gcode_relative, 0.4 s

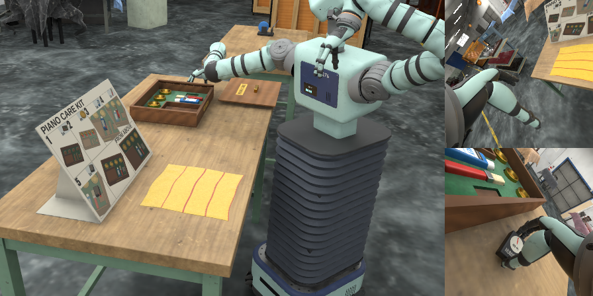R 181 -713 19, 0 0 -100, 93 -36 0, 54, tips 13 2 105, 18 68 105, 3 70 105. L 379 267 403, 1 -1 -100, -97 -26 -1, 81, tips 13 10 103, 18 -89 104, 3 -90 105. Base. Camera 1252 1041 725, -51 -73 -45, -83 56 4

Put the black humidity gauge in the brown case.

T1 G91 G1 X-0.4 Y0.1 Z2.3 A0.0 B0.0 C0.0 S36.9
T1 M100 (thumb) -0.3 7.0 0.0
T1 M100 (index) -0.8 -6.6 -0.6
T1 M100 (middle) 0.0 -4.1 0.1
